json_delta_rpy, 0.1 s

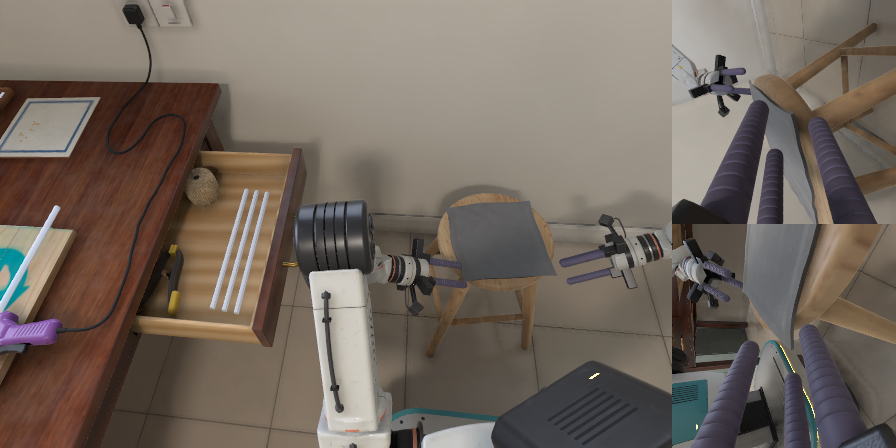R 558 -207 467, -16 89 -42, 89 -6 -45, 44. L 510 56 472, 15 -89 -42, -7 42 -91, 44. Camera -5 210 1460, 55 13 -83, 12 -99 -8

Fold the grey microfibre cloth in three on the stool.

{"right": {"position": {"x": -0.1, "y": 1.2, "z": -2.0}}, "left": {"position": {"x": 0.3, "y": -1.5, "z": -1.2}}}
